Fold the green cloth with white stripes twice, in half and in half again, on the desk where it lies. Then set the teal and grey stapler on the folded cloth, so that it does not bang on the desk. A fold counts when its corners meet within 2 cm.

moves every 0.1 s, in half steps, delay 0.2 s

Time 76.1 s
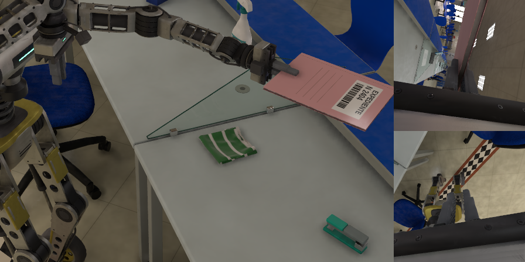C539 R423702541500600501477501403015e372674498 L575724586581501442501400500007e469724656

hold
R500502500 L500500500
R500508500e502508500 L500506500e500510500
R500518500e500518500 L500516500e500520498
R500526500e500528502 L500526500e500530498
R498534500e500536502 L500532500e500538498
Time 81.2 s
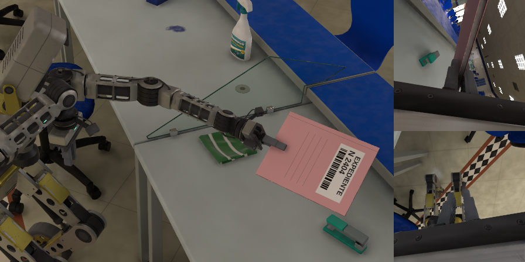C539 R423767541500600501477501403015e372739498 L576789585581500442466419452007e469789655

L502498500525500480500
L502498500525500480500
L502500500525500480500
L500498498525500480500
L500498498525500480500
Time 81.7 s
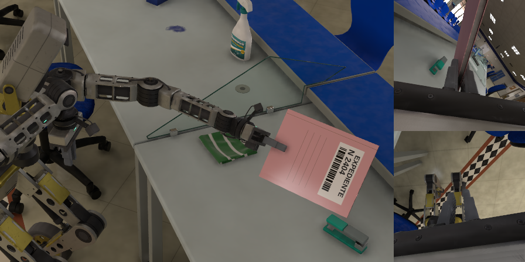C539 R423767541500600501477501403015e372739498 L576789585581500442453441435007e469789654

L500498498525500480500
L502500498525500480500
L502500500525500480500
L502498500527500480500
L502498500525498480500
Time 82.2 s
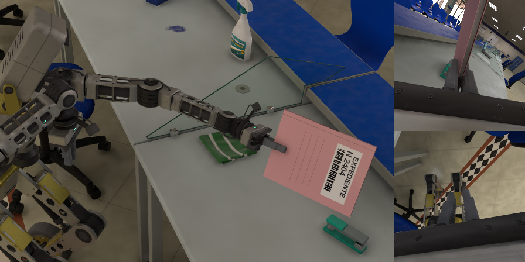C539 R423767541500600501477501403015e372739498 L577790585581500442445468423007e469789653

L500498498525500480500
L502512496523500481500
L504520498521500481500
L504542496513500489500
L506552498e496520474
